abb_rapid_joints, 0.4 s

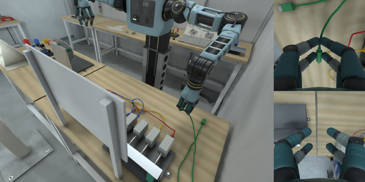R joints 113 56 -90 116 111 -102 -32, 397 -198 1149, 0 0 -100, -8 100 0, 29, tips 19 -23 131, 19 22 131, -19 23 131, -19 -23 131. L joints 34 88 -49 93 -93 75 0, 399 515 906, 0 0 -100, 100 -8 0, 0, tips 19 8 129, 19 -6 129, -19 -12 131, -19 12 131. Torso joints 739. Base. Camera 872 618 1360, -59 -50 -64, -66 75 2
T_ROB_R: MoveAbsJ [113.5,56.1,-89.6,115.8,110.5,-101.7,-32.5], vmax, fine, tool0;
T_ROB_R: g_MoveTo 29.0;
T_ROB_R: Set_thumb [18.9,-22.9,130.7];
T_ROB_R: Set_index [18.6,22.3,131.2];
T_ROB_R: Set_middle [-18.6,22.5,130.9];
T_ROB_R: Set_ring [-18.6,-22.9,130.9];
T_ROB_L: MoveAbsJ [33.8,87.5,-49.2,92.6,-93.0,74.9,-0.1], vmax, fine, tool0;
T_ROB_L: g_MoveTo 0.0;
T_ROB_L: Set_thumb [18.6,7.5,129.4];
T_ROB_L: Set_index [18.6,-5.9,128.8];
T_ROB_L: Set_middle [-18.6,-12.2,131.1];
T_ROB_L: Set_ring [-18.6,11.5,131.1];
Set_torso [738.6];
Set_base [0.0,0.0,0.0];

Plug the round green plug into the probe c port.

T_ROB_R: g_MoveTo 29.4;
T_ROB_R: Set_index [18.6,22.8,130.7];
T_ROB_R: Set_middle [-18.6,22.4,130.9];
T_ROB_R: Set_ring [-18.6,-23.0,130.8];
T_ROB_L: MoveAbsJ [35.7,83.0,-47.8,93.2,-96.4,78.7,22.4], vmax, fine, tool0;
T_ROB_L: Set_thumb [18.6,6.2,129.3];
T_ROB_L: Set_index [18.6,-3.3,127.8];
T_ROB_L: Set_middle [-18.6,-3.5,128.0];
T_ROB_L: Set_ring [-18.6,2.8,127.9];
Set_base [0.0,-0.1,0.0];
